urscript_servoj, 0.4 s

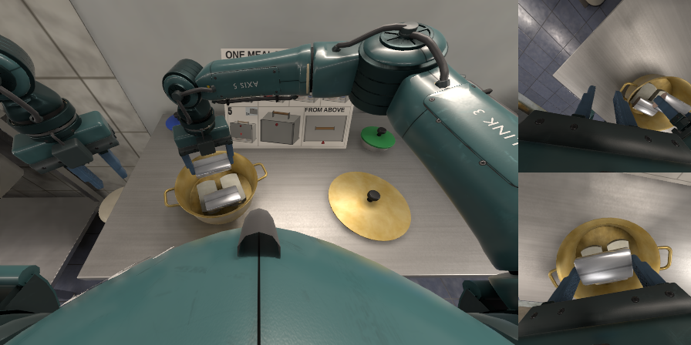R joints 98 -8 -102 75 -79 80 -120, 419 122 107, 0 0 -100, 36 -93 0, 88. L joints 113 77 -103 130 -80 94 -91, 329 301 173, 0 0 -100, 59 -81 0, 34. Torso joints 402. Base. Head 0 52. Camera 104 0 473, 62 0 -79, 0 -100 0
servoj([1.7052, -0.1378, -1.7744, 1.3025, -1.3829, 1.3955, -2.1006]) # right
rq_move(50) # right
servoj([1.9710, 1.3482, -1.7996, 2.2733, -1.3998, 1.6368, -1.5921]) # left
rq_move(177) # left
set_torso([0.402])
set_base([0.000, 0.000, 0.0000])
set_head([-0.0007, 0.9068])

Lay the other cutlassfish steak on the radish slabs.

servoj([1.6272, -0.1490, -1.8328, 1.2869, -1.4407, 1.3281, -2.0975]) # right
rq_move(58) # right
